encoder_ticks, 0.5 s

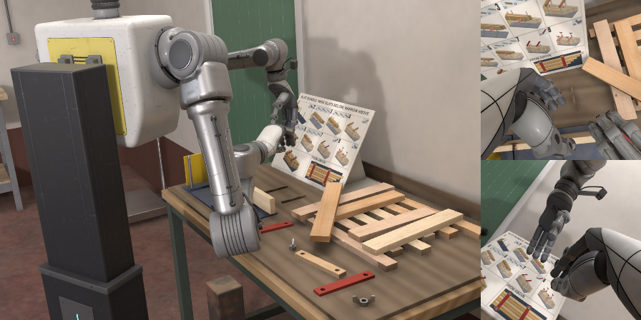R joints -14 20 -31 116 -80 -36 91, 513 -188 221, 82 -3 -57, 57 -9 82, 1, tips 17 44 134, 25 60 136, 6 63 135, -11 63 132. L joints 73 10 -63 83 69 -93 76, 569 -152 261, -58 -1 -81, -81 13 57, 56, tips 13 -14 134, 25 -86 135, 6 -87 135, -11 -88 131. Torso joints 889. Base. Camera -906 -996 716, 79 54 -31, 54 -84 -8
1884,2271,1701,3362,1140,1644,3084,1,17,44,134,25,60,136,6,63,135,-11,63,132,2876,2164,1326,2991,2837,995,2910,56,13,-14,134,25,-86,135,6,-87,135,-11,-88,131,889,0,0,2048

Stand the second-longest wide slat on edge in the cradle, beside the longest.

1871,2223,1697,3431,1293,1532,2907,54,13,16,134,25,86,135,6,86,135,-11,86,131,2876,2165,1326,2990,2837,995,2909,55,12,-15,134,25,-87,135,6,-87,135,-11,-88,131,889,0,0,2048
